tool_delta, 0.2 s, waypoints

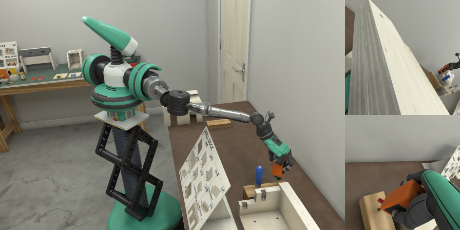R 384 773 926, 1 100 -1, 75 -1 -66, 36, tips 16 22 124, 24 74 125, 6 73 125, -10 43 56, -22 42 51. L -2 866 1691, 10 5 -99, -99 2 -10, 13, tips 13 -30 124, 22 -57 126, 4 -58 125, -13 -57 122, -28 -55 109. Base. Camera 971, -4 48 88, 100 8 0

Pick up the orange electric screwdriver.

R503495454500500500485t503534488i498483496m500482494r500500500l501499501 L500500500500499499487t503463483i498517493m500509496r501505498l502505498 B500500500
